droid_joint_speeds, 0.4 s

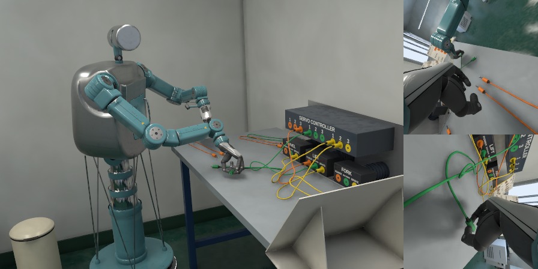R joints 49 5 -46 63 -14 -88 41, 592 -202 20, -13 -48 -87, 97 -26 0, 4, tips 18 32 106, 18 59 108, 6 44 68. L joints 42 49 -46 120 60 -64 -24, 449 161 111, 24 8 -97, -30 95 0, 13, tips 18 -27 107, 17 -66 108, 7 -44 74. Torso joints 319. Base. Camera 809 -1812 653, -20 94 -26, 98 18 -7

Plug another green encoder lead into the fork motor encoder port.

[0.02, 0.24, -0.03, 0.65, 0.22, -0.20, -0.37, 1.00, 0.000, 0.010, -0.002, 0.001, -0.008, -0.003, 0.000, 0.000, -0.010, 0.00, 0.00, 0.00, 0.00, 0.00, 0.00, 0.00, 0.87, 0.000, 0.000, 0.000, 0.000, 0.000, 0.000, 0.000, 0.000, 0.000, 0.002, 0.000, 0.000, 0.000]
